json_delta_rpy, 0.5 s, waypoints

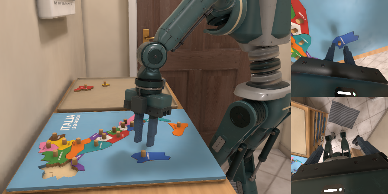R 331 -120 331, 0 0 -100, 0 -100 0, 110. L -122 667 63, -4 13 -99, -95 -30 0, 27. Base. Camera -607 1014 375, 77 -55 -32, -59 -81 0

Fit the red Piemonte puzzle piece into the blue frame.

{"right": {"position": {"x": 0.1, "y": 0.2, "z": 0.4}}, "left": {"position": {"x": 20.5, "y": 10.9, "z": 16.2}, "rotation": {"roll": -0.1, "pitch": 0.0, "yaw": -0.1}}, "base": {"forward": -0.1, "left": 0.0, "turn_left": 0.0}}
